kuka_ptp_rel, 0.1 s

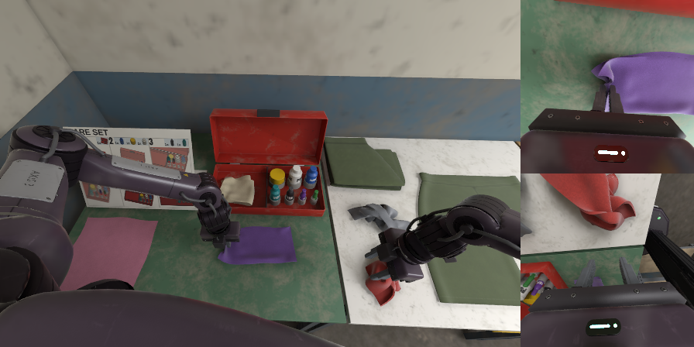R joints 81 60 -109 109 -58 0 31, 390 -211 127, -7 25 -97, -96 -26 0, 44. L joints 70 49 -116 102 -49 -20 -27, 366 215 20, 1 -4 -100, 26 -97 4, 7. Torso joints 854. Base. Head 17 52. Camera 128 22 758, 59 18 -79, 30 -96 0

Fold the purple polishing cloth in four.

L: PTP_REL {A1 0.74, A2 -0.03, A3 0.46, A4 0.84, A5 -1.66, A6 0.01, A7 1.15}
L: GRIP(5.0)
